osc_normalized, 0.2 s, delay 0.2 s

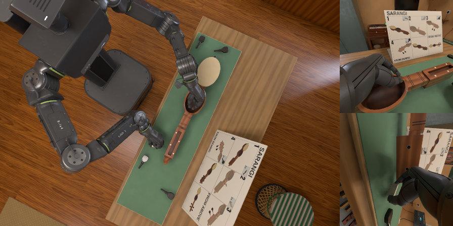R 546 -197 28, 28 -65 -71, 92 40 -1, 19, tips 13 17 104, 13 60 105, 5 37 57, -8 33 52, -17 33 47. L 588 48 123, 8 -64 -76, -99 -14 0, 0, tips 13 -32 104, 14 -47 105, 5 -37 63, -8 -34 55, -18 -33 50. Base. Camera 578 -95 1095, -6 7 -100, 84 55 -1

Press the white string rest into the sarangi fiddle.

[-0.018, -0.013, 0.020, 0.266, 0.196, 0.039, 0.90, 0.000, 0.000, 0.000, 0.000, 0.000, 0.000, 0.000, 0.000, -0.010, 0.000, 0.000, -0.008, -0.001, 0.003, -0.007, 0.000, 0.000, 0.000, 0.000, 0.000, 0.000, 1.00, 0.000, 0.000, 0.000, 0.000, 0.000, 0.000, 0.000, 0.000, 0.000, 0.000, 0.000, 0.000, 0.000, 0.000, 0.000, 0.000, 0.000, 0.000]
